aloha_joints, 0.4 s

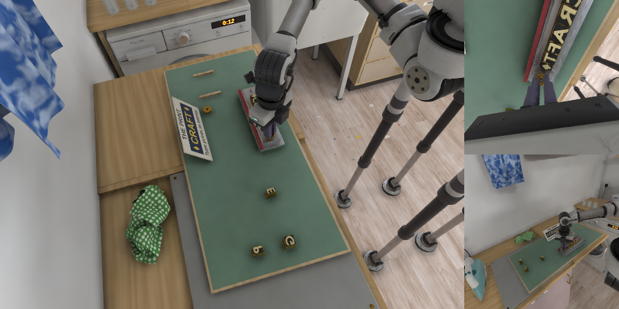R joints 82 104 -89 132 -78 81 108, 583 -90 933, 0 0 -100, -85 -53 0, 9. Torso joints 634. Base. Camera 760 387 1624, -7 -53 -84, -96 26 -8
[1.425, 1.821, -1.550, 2.304, -1.370, 1.420, 1.878, 0.09, 0.634, 0.000, 0.000, 0.000]

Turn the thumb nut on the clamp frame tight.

[1.423, 1.831, -1.549, 2.302, -1.360, 1.415, 1.960, 0.29, 0.634, 0.000, 0.000, 0.000]
